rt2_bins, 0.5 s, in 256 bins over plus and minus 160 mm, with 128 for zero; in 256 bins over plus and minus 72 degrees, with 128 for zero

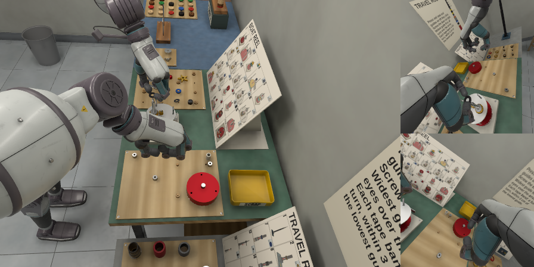R 624 -235 168, 0 0 -100, 100 -1 0, 12, tips 24 35 133, 26 81 135, 9 54 93. L 586 -3 165, 0 1 -100, -71 71 0, 6, tips 24 -39 133, 26 -76 135, 9 -55 85. Base. Camera 643 -603 728, 11 62 -78, 99 -7 8

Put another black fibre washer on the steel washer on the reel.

0 128 128 128 128 128 128 229 128 128 128 128 128 128 128 128 128 128 128 123 128 128 128 249 128 128 128 128 128 128 128 128 128 128 128 128
